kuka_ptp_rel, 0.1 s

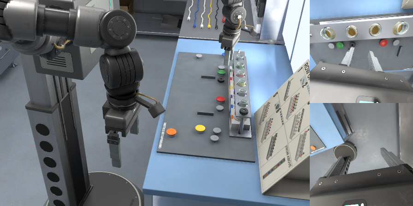R joints -18 125 19 117 -71 27 133, 394 -487 319, 0 0 -100, 0 -100 0, 110. L joints 103 37 -117 95 -70 8 -42, 548 313 148, 1 0 -100, -16 -99 0, 43. Torso joints 811. Base. Camera 651 -1112 915, -23 78 -58, 96 28 0

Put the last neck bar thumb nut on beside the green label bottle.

R: PTP_REL {A1 -0.04, A2 0.05, A3 0.04, A4 0.01, A5 0.02, A6 0.02, A7 0.06}
L: PTP_REL {A1 -0.44, A2 0.92, A3 0.43, A4 0.42, A5 -0.28, A6 -0.62, A7 3.69}
